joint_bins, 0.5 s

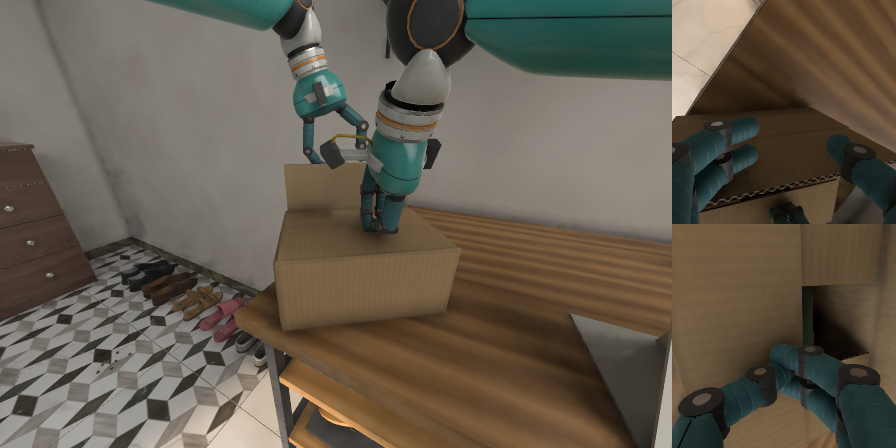R joints 80 34 -64 100 56 -83 63, 519 -2 128, 41 12 -90, 87 25 43, 0, tips 0 -1 142, 12 -1 144, -12 0 144. L joints 98 33 -73 45 -76 76 -43, 649 67 198, 13 -32 -94, 24 -91 34, 50, tips 0 40 146, 12 -26 146, -12 -27 147. Torso joints 479. Base. Head 8 24. Camera 199 13 267, 91 13 -41, 14 -99 0

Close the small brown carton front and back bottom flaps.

128 128 128 128 128 128 128 0 128 128 128 128 128 128 128 128 128 127 134 127 143 127 126 137 47 128 115 126 128 135 126 128 135 126 128 128 128 128 128 128
